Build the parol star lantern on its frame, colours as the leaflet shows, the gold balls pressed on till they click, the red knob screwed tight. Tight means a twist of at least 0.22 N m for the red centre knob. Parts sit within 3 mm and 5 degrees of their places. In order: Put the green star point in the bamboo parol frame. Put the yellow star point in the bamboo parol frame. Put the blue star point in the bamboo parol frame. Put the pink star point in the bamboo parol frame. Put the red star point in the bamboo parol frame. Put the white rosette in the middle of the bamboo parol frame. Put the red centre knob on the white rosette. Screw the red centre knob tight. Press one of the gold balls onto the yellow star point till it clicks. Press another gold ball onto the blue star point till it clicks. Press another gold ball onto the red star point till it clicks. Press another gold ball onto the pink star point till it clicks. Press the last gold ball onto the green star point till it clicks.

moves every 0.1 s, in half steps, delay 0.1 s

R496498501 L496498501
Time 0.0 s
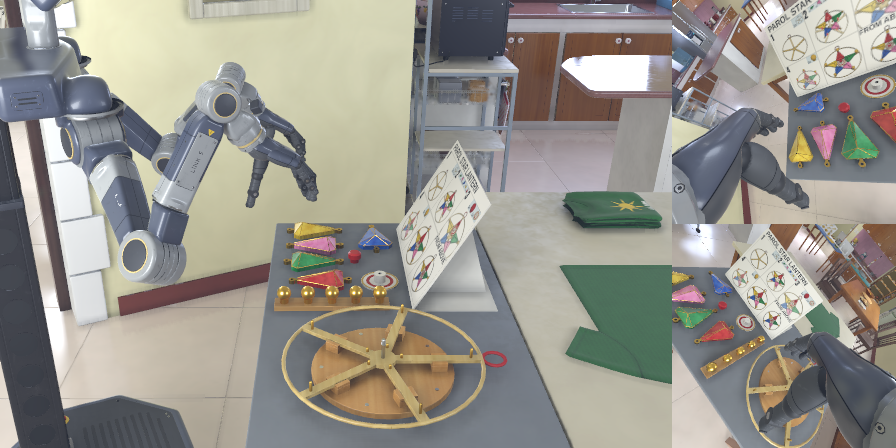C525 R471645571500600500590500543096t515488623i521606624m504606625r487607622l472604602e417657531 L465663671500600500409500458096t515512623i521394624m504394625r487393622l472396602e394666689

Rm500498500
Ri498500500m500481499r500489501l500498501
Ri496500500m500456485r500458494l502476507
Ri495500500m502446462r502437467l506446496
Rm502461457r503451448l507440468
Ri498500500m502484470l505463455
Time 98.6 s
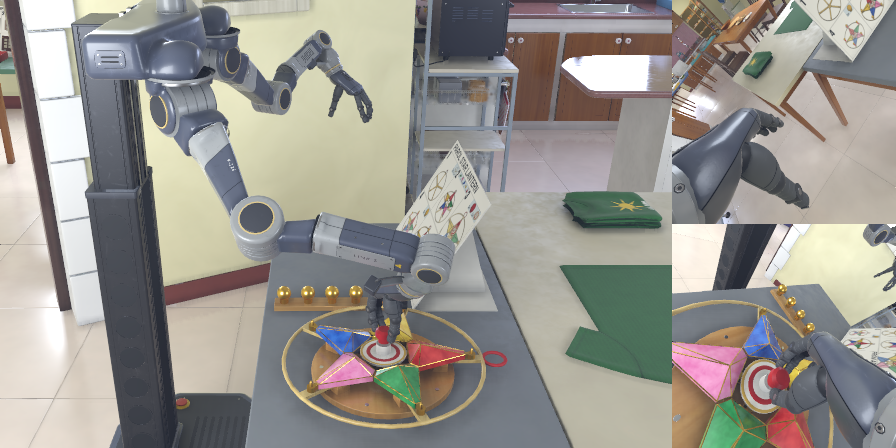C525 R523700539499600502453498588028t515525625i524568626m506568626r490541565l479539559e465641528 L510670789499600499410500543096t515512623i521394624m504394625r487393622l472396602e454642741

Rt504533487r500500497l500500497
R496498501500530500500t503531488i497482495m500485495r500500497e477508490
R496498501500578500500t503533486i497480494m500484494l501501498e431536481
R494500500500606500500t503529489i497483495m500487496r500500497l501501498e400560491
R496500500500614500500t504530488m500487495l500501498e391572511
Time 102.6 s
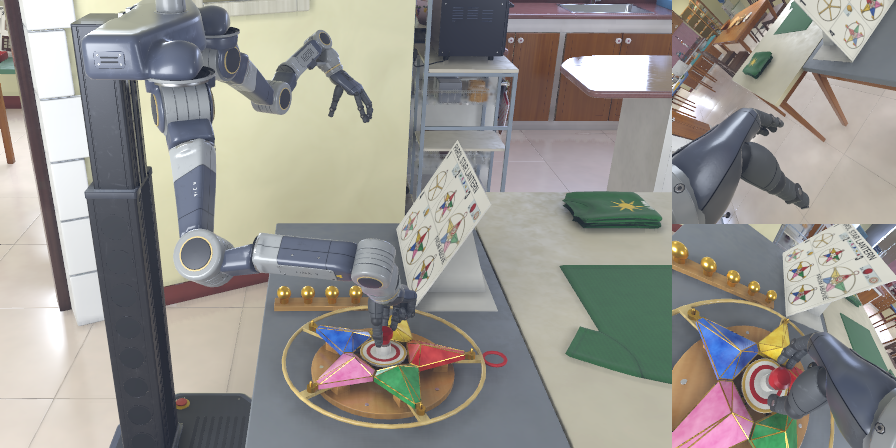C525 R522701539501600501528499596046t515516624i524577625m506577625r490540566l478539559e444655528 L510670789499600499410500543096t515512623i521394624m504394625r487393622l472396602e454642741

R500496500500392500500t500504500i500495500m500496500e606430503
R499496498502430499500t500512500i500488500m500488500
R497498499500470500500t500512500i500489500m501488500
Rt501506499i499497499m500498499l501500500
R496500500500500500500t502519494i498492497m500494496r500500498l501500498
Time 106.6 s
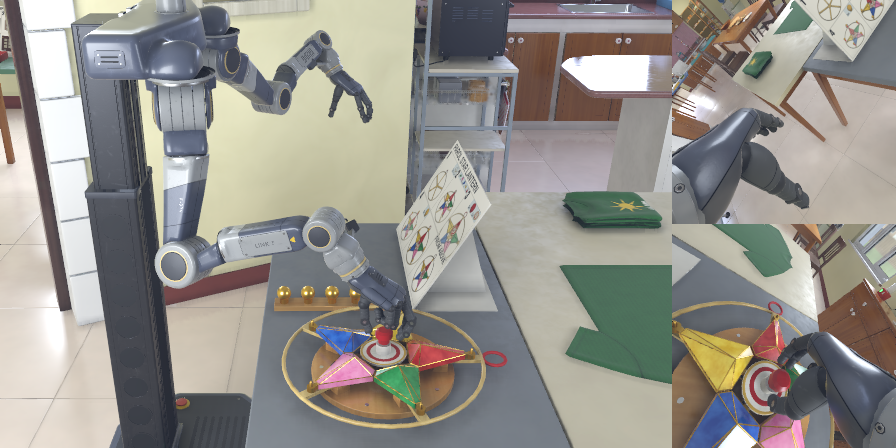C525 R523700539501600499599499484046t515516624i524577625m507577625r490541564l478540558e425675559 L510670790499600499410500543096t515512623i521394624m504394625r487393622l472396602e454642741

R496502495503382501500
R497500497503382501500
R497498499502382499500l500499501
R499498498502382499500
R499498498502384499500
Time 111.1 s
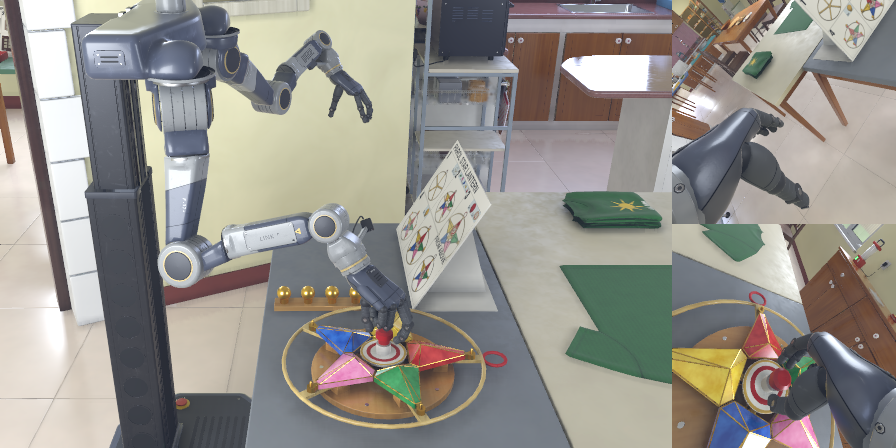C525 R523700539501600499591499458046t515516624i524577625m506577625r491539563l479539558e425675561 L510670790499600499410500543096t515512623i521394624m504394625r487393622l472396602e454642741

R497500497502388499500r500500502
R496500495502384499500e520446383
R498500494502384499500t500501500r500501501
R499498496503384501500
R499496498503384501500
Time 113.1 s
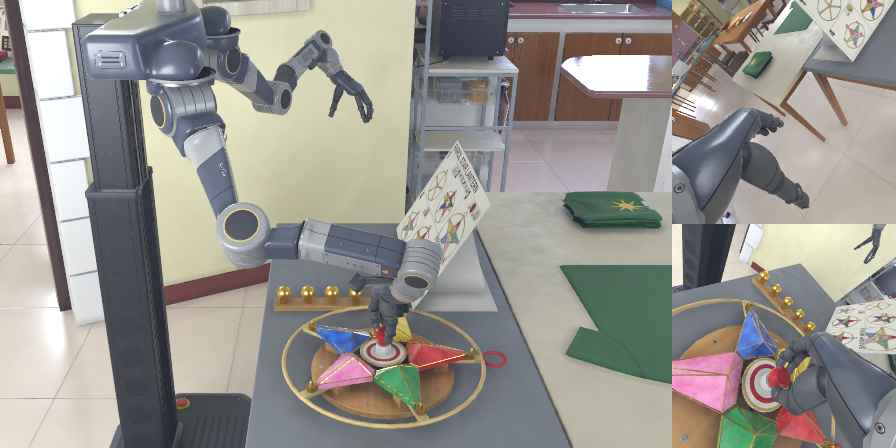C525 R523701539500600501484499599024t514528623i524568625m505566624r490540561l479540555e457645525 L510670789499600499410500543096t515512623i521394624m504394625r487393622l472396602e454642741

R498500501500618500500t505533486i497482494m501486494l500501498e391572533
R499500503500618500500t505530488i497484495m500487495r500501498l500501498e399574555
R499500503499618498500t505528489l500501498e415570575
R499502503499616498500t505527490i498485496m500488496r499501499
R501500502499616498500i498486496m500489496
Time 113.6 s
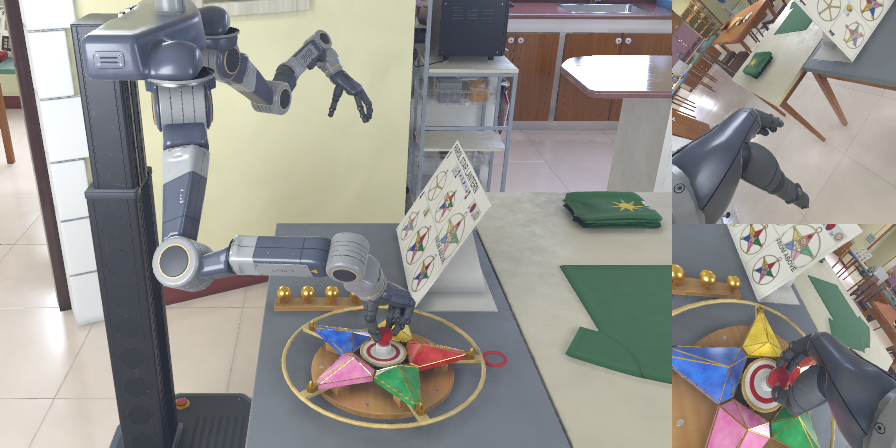C525 R522701539500600501581499559025t514528623i524568625m505567624r491541557l478541552e429664536 L510670789499600499410500543096t515512623i521394624m504394625r487393622l472396602e454642741

R501500502499618498500t504526491r499501499
R501500502499612498500t504526491m500490496r500502499
R503500501500606500500i498487496
R502500499500604500500
R500500500499602498500t506528490i498487496e537496486
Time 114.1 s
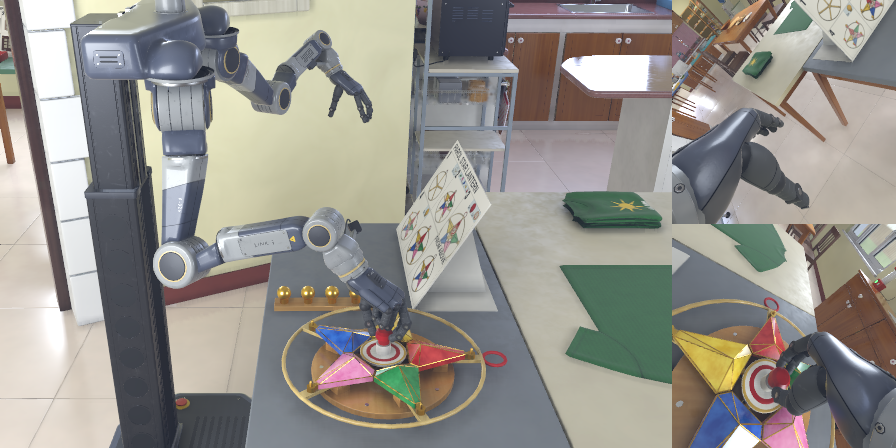C525 R522701539501600500591499460025t513527624i523567625m506566624r490543556l478542551e425675561 L510670790499600499410500543096t515512623i521394624m504394625r487393622l472396602e454642741

R500500500497604499500t506529489i498486496m500489496e562486459
R501502497498610501500t506530489i498485496m500488496e589476453
R501502497498616501500t506531488i498484495m500487495e609468467
R501500497498618501500e615464486
R501500497500600500500t503520494i499490497m500493497e597466502
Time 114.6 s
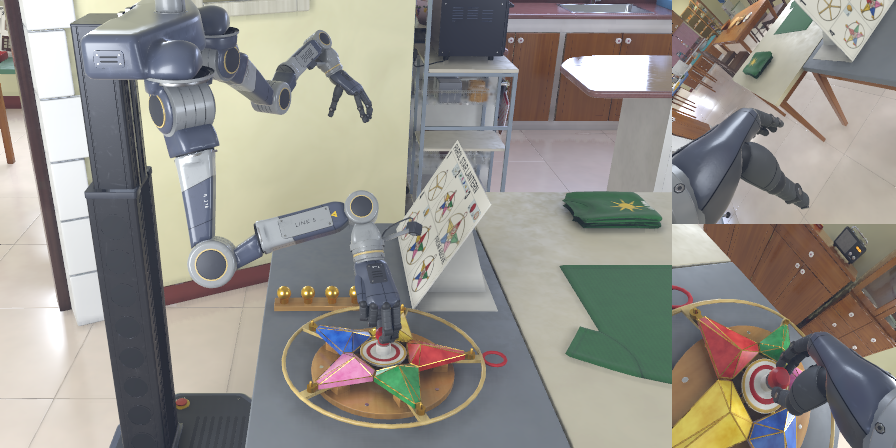C525 R522701539500600499515499401025t514527624i523567625m506566624r490543556l478542551e443671554 L510670790499600499410500543096t515512623i521394624m504394625r487393622l472396602e454641741

R501500497500558500500t500503500i500498500m500499500e557478504
R501500497500506500500t500499500i500501500m500501500
R499502496500444500500t501498500i499503500m500502500
R497502497500400500500t501497500i499504500m500503500
R496500500500386500500t501493500i500506500m500506500r500499501l500499501e391534511
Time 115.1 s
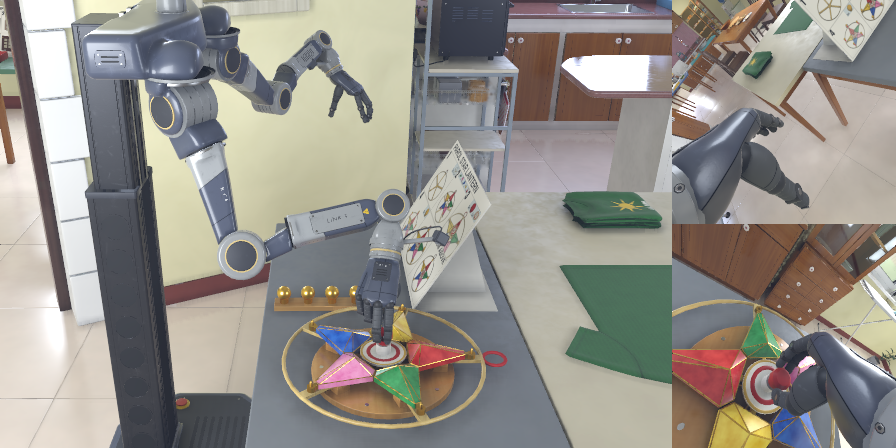C525 R523701539499600499487499401030t513524624i524569625m506568624r490543556l478542551e451668554 L510670790499600499410500543096t515512623i521394624m504394625r487393622l472396602e454642741

R497498499501388497500t501491500i500506500m500508500r500499502e397528526
R499498498501394497500t501494500r500498506l501498505e414522539
R500498500499400498500i500503500m500503500r500499504l501499504e439512536
R499500498499402498500m500501501r500499506l501498504e460504517
R499500496501404497500r500499505l501499503e475496486
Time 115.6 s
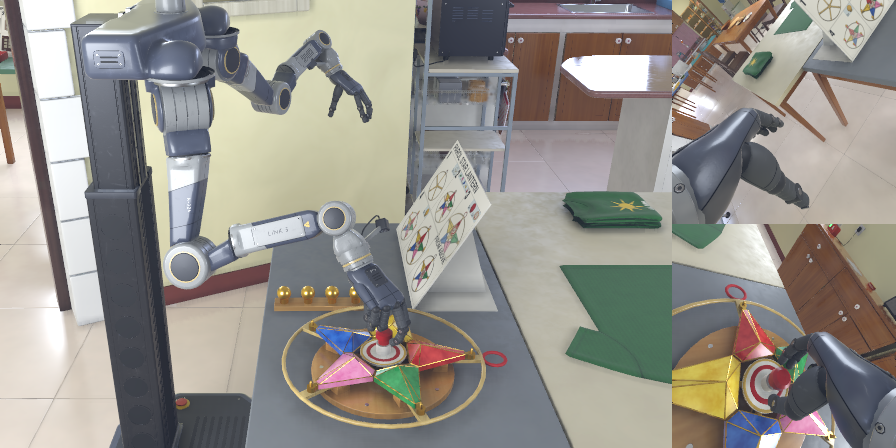C525 R522701539500600499577499436046t514516624i523576625m506577624r490541561l479539555e427675560 L510670790499600499409500543096t515512623i521394624m504394625r487393622l472396602e454641741

R499500496501400497500r500499503e486484447
R499500496502394499500t501501500r500500502
R496500495502390499500l500500501
R496498495502386499500
R499498496502384499500
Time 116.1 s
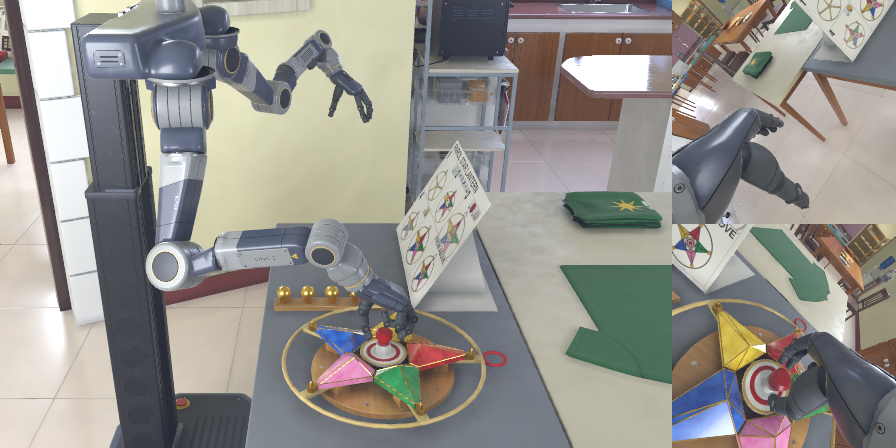C525 R522701539501600500596499528046t515516624i523577625m506578625r490540566l479538558e425669545 L510670789499600499410500543096t515512623i521394624m504394625r487393622l472396602e454641741

R499498498502384499500l500501501
R499496498503384501500
R499496498503384501500
R502496499502384499500
R500496500502384499500e618428500
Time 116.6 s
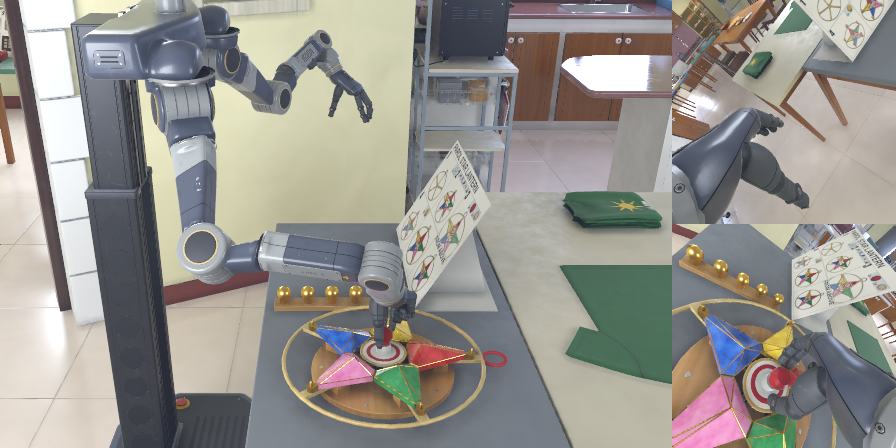C525 R522701539500600501519499598046t515516624i523577625m506578625r490540566l479539560e446651525 L510670789499600499410500543096t515512623i521394624m504394625r487393622l472396602e454641741

R500494500500406500500t500507501i500493501m500492500e594440511
R499496498500448500500t500511501i500489501m500488500
R496500500500482500500t500511500i500488500m500489500
R496502500500496500500t501510498i500494499m500495499r500500499l500500499
Rt502523492i499489496m500490495r500500497l500500497
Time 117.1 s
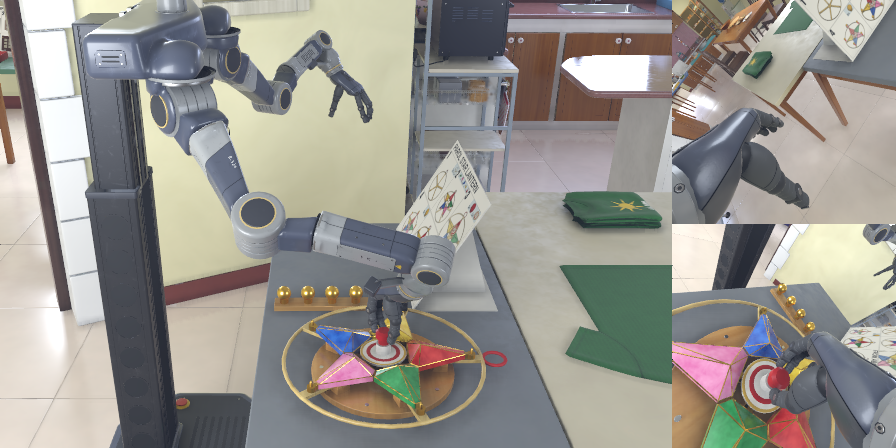C525 R523701539499600502453498588028t515525625i523568626m506567626r490540566l479539560e465639526 L510670790499600499410500543096t515512623i521394624m504394625r487393622l472396602e454642741

Rt504534486i498485494m500486493l501500497
Rt504535486i498483494m500485493r500500497
R496498500500522500500t505537483i497481493m499483492r500500497l501501498
R496498500500568500500l501500498
R496500500500602500500t504534485i498482494m499484493r500500497l500500498
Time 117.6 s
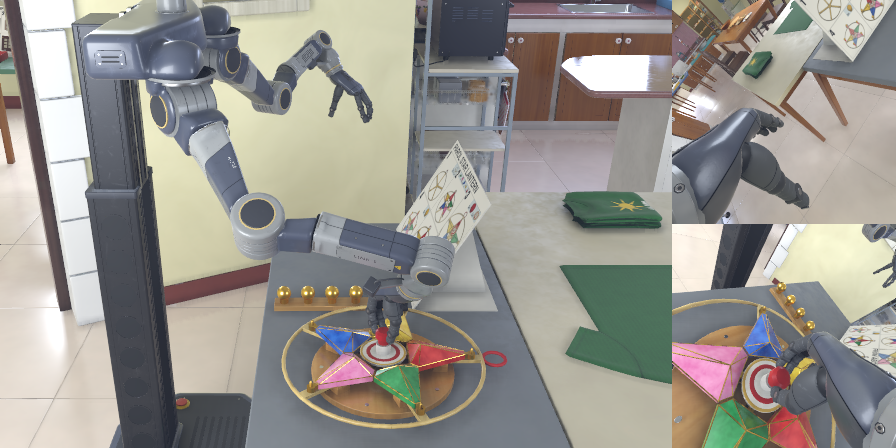C525 R523701539499600501459498591025t515528624i524568625m506566624r490540562l479540556e464640526 L510670789499600499410500543096t515512623i521394624m504394625r487393622l472396602e454642741

R496500500499614498500t504532487i499483495m500486494l500500498e386564498
R496500500499618498500t504529489i498484495m501487495r500501497l500500498e384566516
R498500501500618500500t504527490i498485496m501488495l500501498
R498500501502616499500t504525491i498486496m500488496r499501498
R498500501499616498500t504524492i498487497m500489496r499501498l500501499
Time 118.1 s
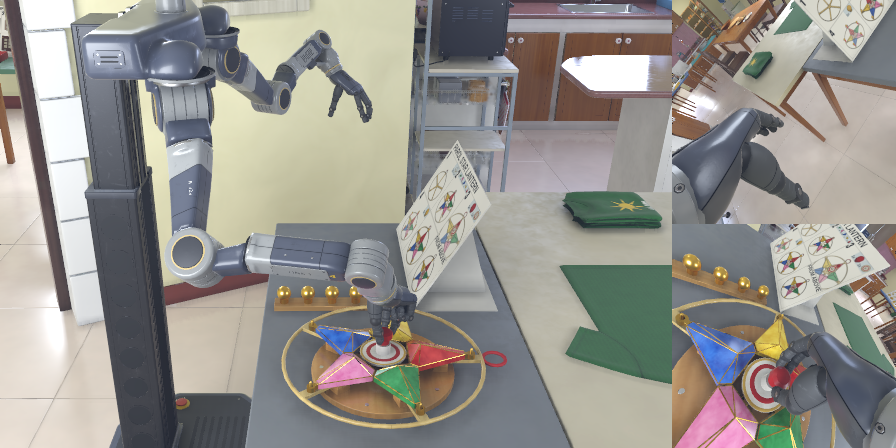C525 R522701538500600501557499582025t514528624i524568625m506567624r490541558l479540553e435657529 L509670789499600499409500543096t515512623i521394624m504394625r487393622l472396602e454641741

R499500503499616498500t504523492l500501499
R501498502500614500500t504522493i498488497m500490496r500501499
R501498502500610500500t504522493r500501499
R501498502499606498500e505530581
R501498502497604499500t505523493e516514547
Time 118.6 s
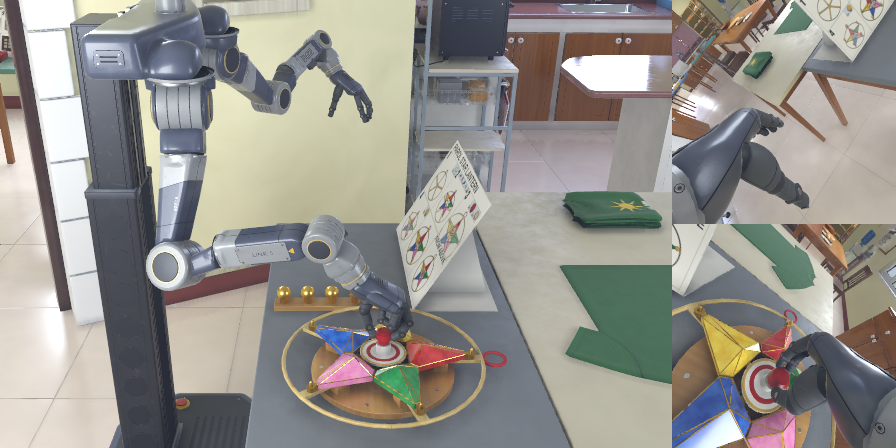C525 R522701539501600501599499489025t514527624i524567625m506566624r490542556l478541551e423673554 L510670789499600499410500543096t515512623i521394624m504394625r487393622l472396602e454641741

R501500502498602501500t505524492r500501500e533502507
R500500500500602500500t506526491i498488496m499489496e551492476
R500500500500606500500i498487496e576484458
R502500499498612501500t506528490i498486496m499488496e600474460
R502500499498616501500t505530488i498485495m500488495e614466474
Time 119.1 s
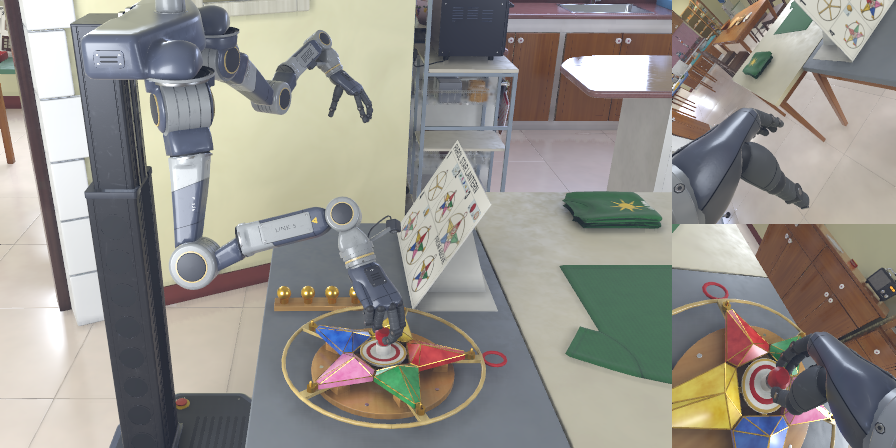C525 R522701539501600500547499412025t515527624i523568625m506566624r490543556l478541551e434673556 L510670790499600499410500543096t515512623i521394624m504394625r487393622l472396602e454642741

R501498497498616501500t505528490i498486496m500489496e615462493
R502498499498586501500t502513497i499494499m500495499e585470504
R502498499500540500500t500499500i500501500m499500500
R499498498500478500500t501498500i500501500m500501500
R499500496500422500500t501497500i500503500m500502499
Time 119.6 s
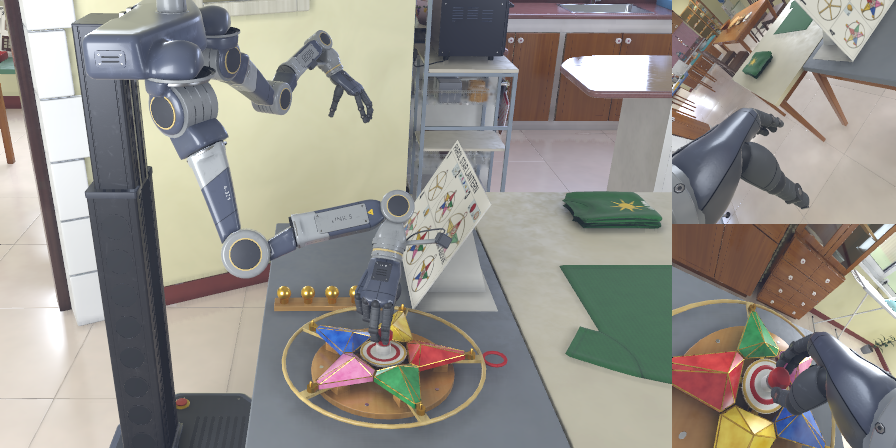C525 R523701539500600498468498405027t514526624i523568625m505567625r490543556l478541551e456666554 L510670790499600499410500543096t515512623i521394624m504394625r487393622l472396602e454642741

R497500499500392500500t501497500i500504500m500503500e399532500
R496500501500384500500t500492500i500508500m501509500r500499502l500499502e392530515
R498500501500386500500t500492500i500506500r500498506l500499503
R497500499500394500500t500495500r500499504l501497504
R499500498500398500500r500497504l501499505
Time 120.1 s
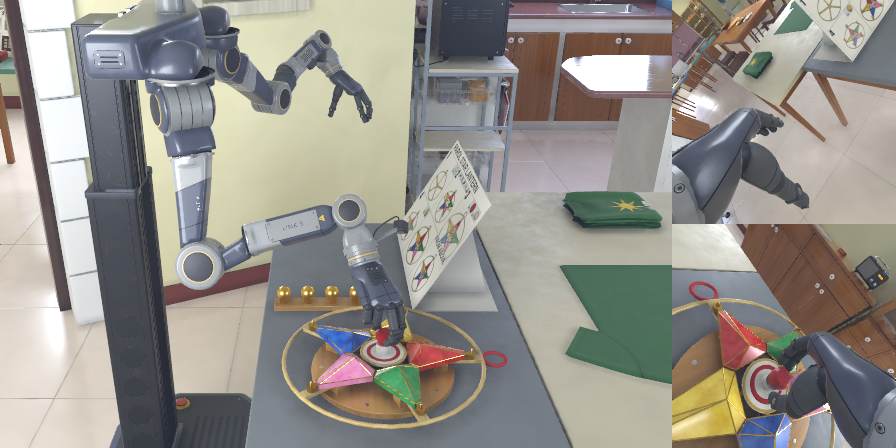C525 R522701539500600499556499417044t515517624i523576625m506575625r490542559l478541553e432674557 L509670790499600499409500543096t515512623i521394624m504394625r487393622l472396602e454642741

R499500498501398497500r500498504e464498496
R499500498501398497500l500500503
R499500496502396499500
R497500497502390499500r500501502l500500502
R497500497502386499500
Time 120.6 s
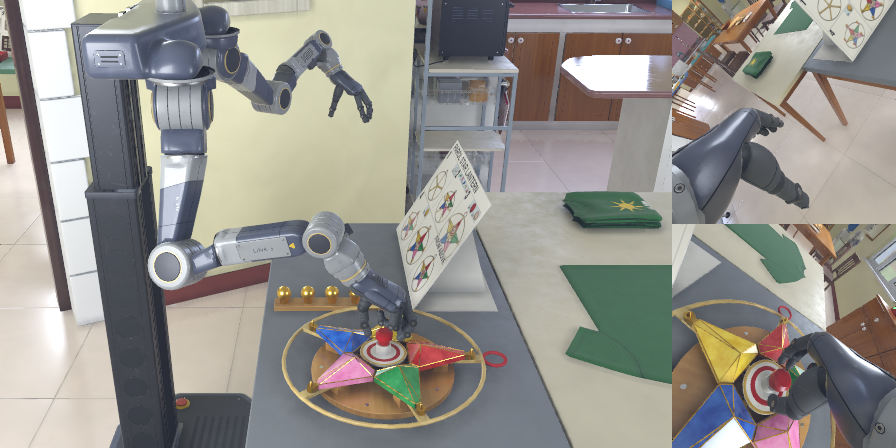C525 R523701539501600499600499499047t515516624i523577625m506577625r490539564l479539559e423672552 L510670790499600499410500543096t515512623i521394624m504394625r487393622l472396602e454641741

R497500497503384501500
R499498496503384501500
R499496498502384499500
R500496500502384499500
R502496499503384501500e618424472
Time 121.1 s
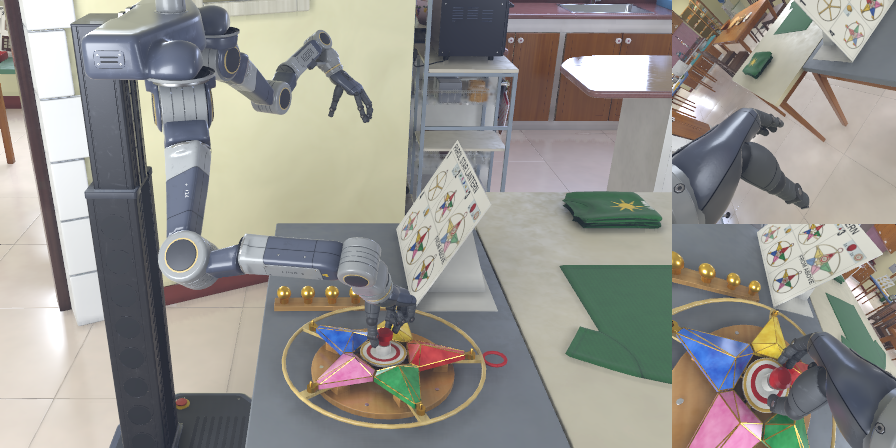C525 R522701539500600500548500588047t515516624i523577625m506577625r490540566l478539560e438655527 L510670789499600499410500543096t515512623i521394624m504394625r487393622l472396602e454641741

R502496499503384501500e622424494
R500496500502392499500t500504500i500496500m500497500e611436516
R498498501502430499500t500512500i500488500m500489500
R497500499500470500500t500512500i500488500m500489500
Rt500511500i500489500m500489500
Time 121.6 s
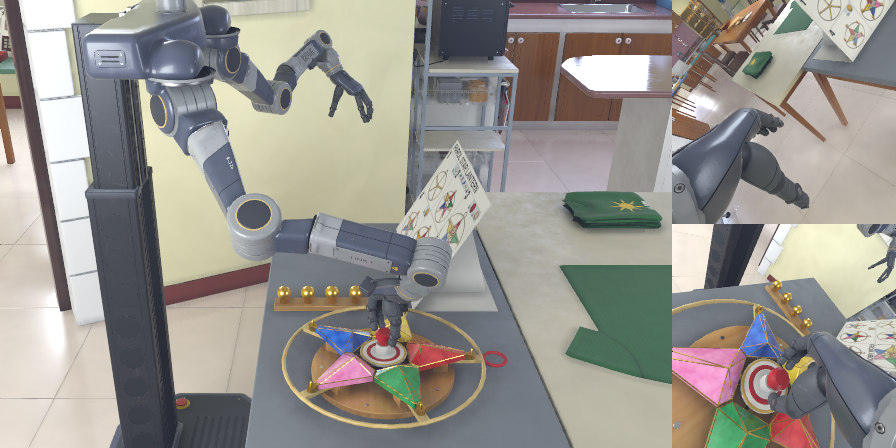C525 R523701539499600502456498590038t515520624i523572626m506573625r490540566l478539560e465639526 L510670789499600499410500543096t515512623i521394624m504394625r487393622l472396602e454641741

Rt500498500i500500499m500496500
Rt501508498i499495498m500497499l500500499
Rt503526491i498487495m500490495r500500497l501500497
R499500498500508500500t504533488i498483495m499486494
R497498499500544500500i498483495m499486494r500500497l501500497
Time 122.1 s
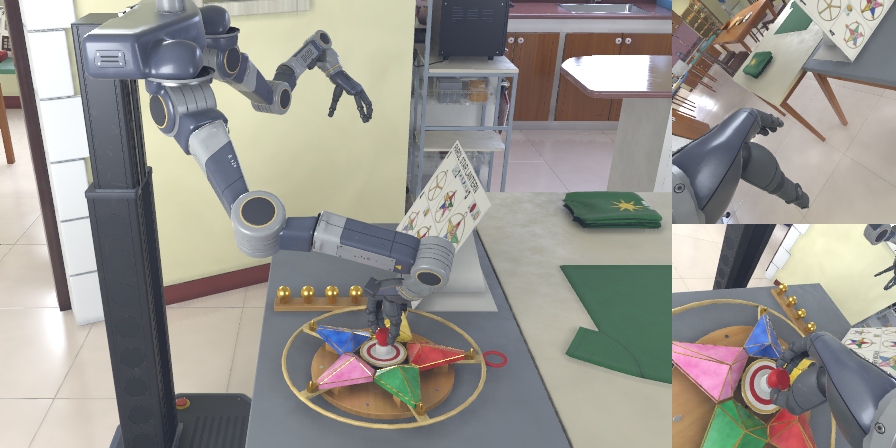C525 R523701539499600502453498588026t515525624i524567625m506566625r490540565l479539559e466639526 L510670790499600499409500543096t515512623i521394624m504394625r487393622l472396602e454641741

R497498499500584500500t504532488i497482495m499485494r500500497l501500498
R496500500499602498500t504534486i497480494m500484493r500500497l500500498e401556486
R496500500499604498500t505538483i497478492m500482492r500500497l500500498e395558499
R497500499500604500500t506541481i497477491m500481491r500500497l500500498e398562519
R498500501500606500500t508542479i496477491m500480490l500501498e405562538
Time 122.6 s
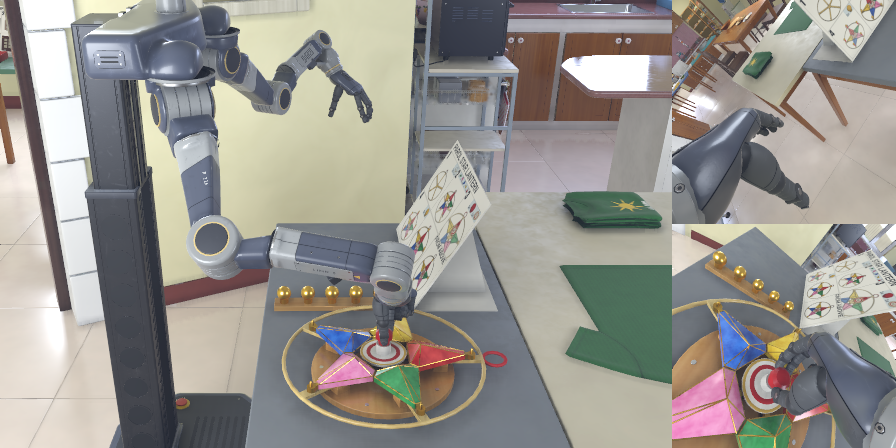C525 R523701539500600501523499597024t513527624i525566625m505565625r490540560l479539555e445650524 L509670789499600499410500543096t515512623i521394624m504394625r487393622l472396602e454642741

R496502501500606500500t508541480r500501498l500501498
R496502501500604500500t508540481i495479492m500481491l500501498
R496502501500604500500t508539482r500501498
R496500501500602500500t508538483m498482491r499501499l500501499
R499500503500594500500t508536484i495480493m498482492r499501499
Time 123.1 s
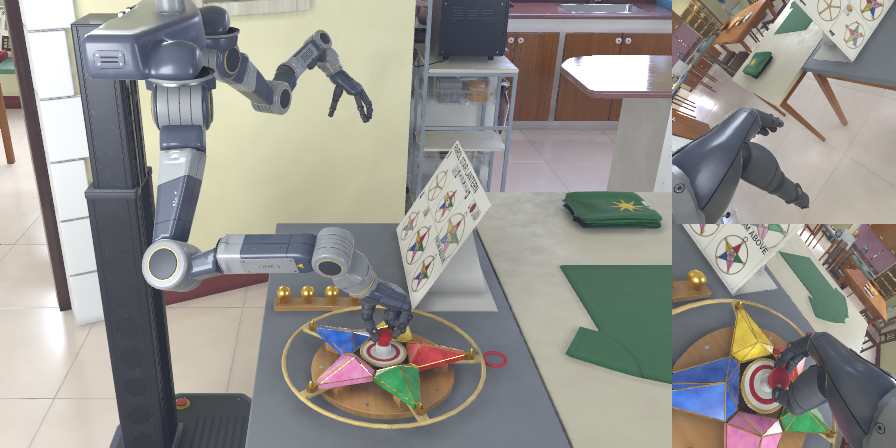C525 R522701538502600501594498534024t513527624i526565625m507566625r491541557l478541552e424667540 L510670789499600499410500543096t515512623i521394624m504394625r487393622l472396602e454642741

R499500503498582501500t508536485m499483492r499501499
R498500501498578501500t508535485r500502499
R498500501499576503500i495480493m500484493e515510535
R498500501499576503500t509535486e522502507
R498500501500576500500t509534486e532498488
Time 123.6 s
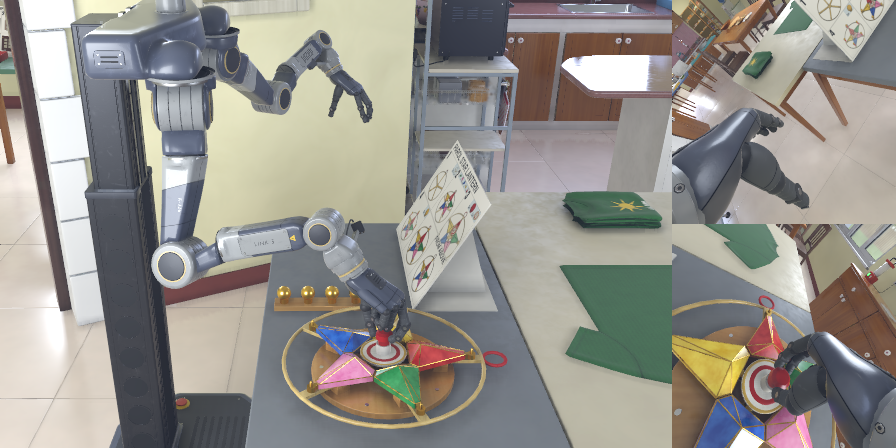C525 R522701539502600500590498456024t513527624i526565625m506565625r490543556l478542551e424675560 L510670789499600499410500543096t515512623i521394624m504394625r487393622l472396602e454641741

R498500501500578500500
R498500501499578503500
R500500500499578503500
R500500500499578503500t514533486i496481493
R500500500501578502500
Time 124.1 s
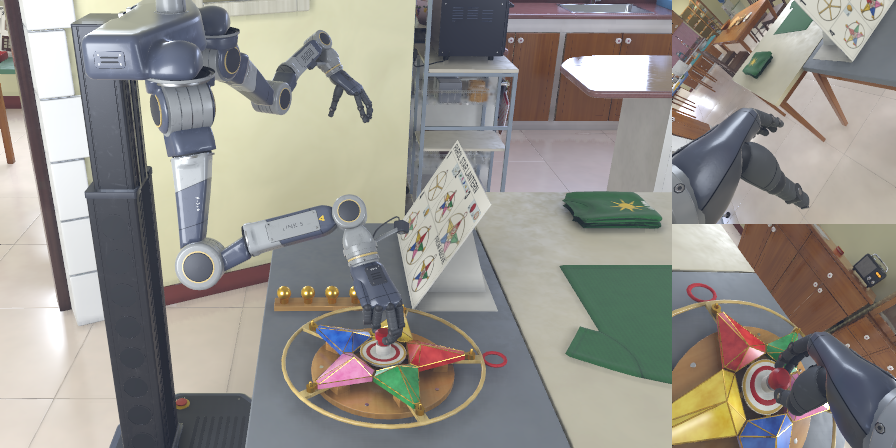C525 R522701539501600499538498408023t508527623i525565625m507566625r490543556l478542551e436673555 L510670789499600499410500543096t515512623i521394624m504394625r487393622l472396602e454642741

R498500501501574502500t519533487e577474488
R498498501501550502500e553480493
R498500501501522502500t522532487i496483494e526488496
Rm498484493
Rt523531487m498485493
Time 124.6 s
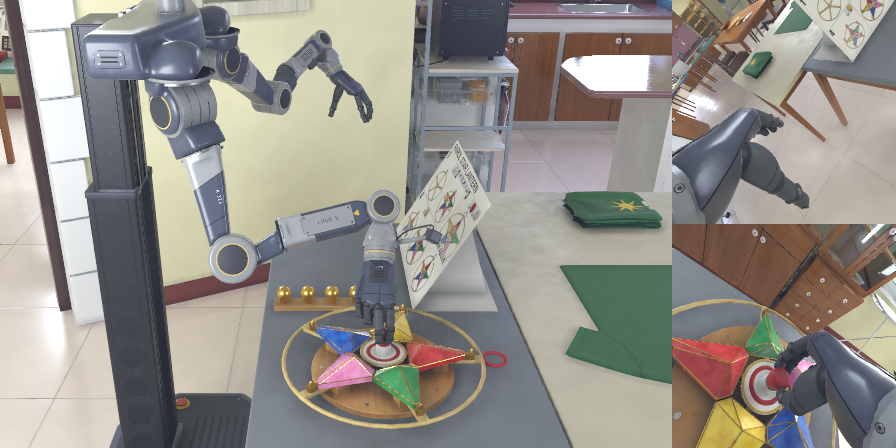C525 R522701539500600498489498401022t506528623i526564625m507565625r490543556l478542551e450668553 L510670789499600499410500543096t515512623i521394624m504394625r487393622l472396602e454642741

Rt523531487i495482493
Rm500487494
Rt515524492i496486495m500491496
R503498501t506508499i499495499m500497499
Rt500499500i501500500m500501500
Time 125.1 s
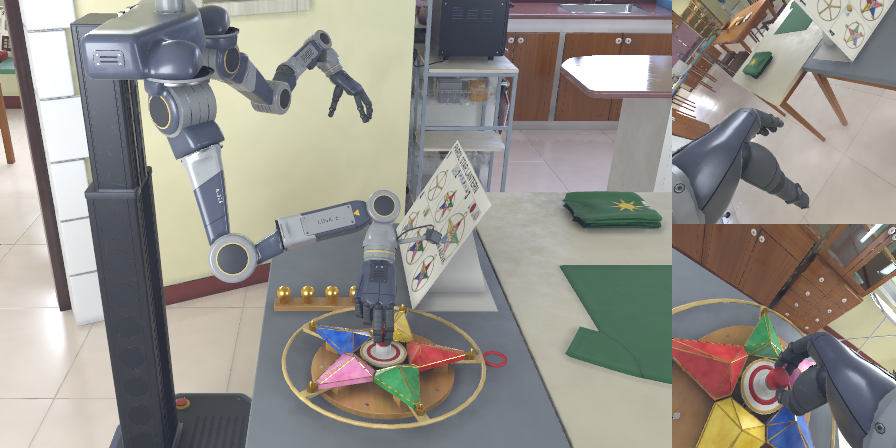C525 R522701539500600498488498401022t507528623i525565625m506564624r490543556l478542551e450668553 L510670789499600499410500543096t515512623i521394624m504394625r487393622l472396602e454641741

Rt500498500i500502500m500502500
Rt501497500i500503500m500503500
R500500500t501496500i500504500m500503500
Rt505488500i499511499m500512500r500498504l500499501
Rt506489501i498511500m501516500r500499503l501498505
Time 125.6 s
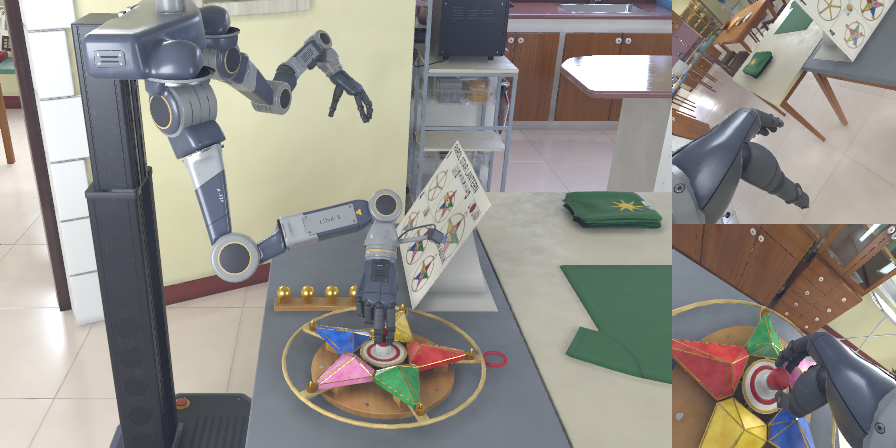C525 R523701539500600498488498401032t507523623i526570626m505569625r490543556l478542551e451668552 L510670790499600499409500543096t515512623i521394624m504394625r487393622l472396602e454641741

Rt506493501i498507500m501510500r500498507l500499504
Rt504498501m501501500r500499504l500499503
Rr500500504l500500502
Rr500500502
R497496499t501500500r500500502l501500502
